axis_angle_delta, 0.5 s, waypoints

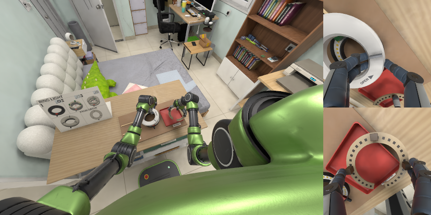R 487 -312 884, 0 0 -100, -66 -75 0, 126, tips 0 -77 145, 12 75 146, -12 74 146. L 581 -126 883, 0 1 -100, 67 -74 -1, 28, tips 0 21 144, 12 -24 146, -12 -24 147. Base. Camera 99 -26 1704, 49 -18 -85, -35 -94 0

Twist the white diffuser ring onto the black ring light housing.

right position: 0.0 0.0 0.1; gripper: 12.0; thumb: 0.0 1.2 0.4; index: 0.0 -1.0 0.3; middle: 0.0 -0.9 0.3
left position: -0.2 -1.3 -4.7; rotation: -0.15 0.08 -0.98 3.2; gripper: 1.3; thumb: 0.0 -2.9 -1.4; index: 0.0 2.7 -1.1; middle: 0.0 2.8 -1.2
base: 0.0 0.0 0.0
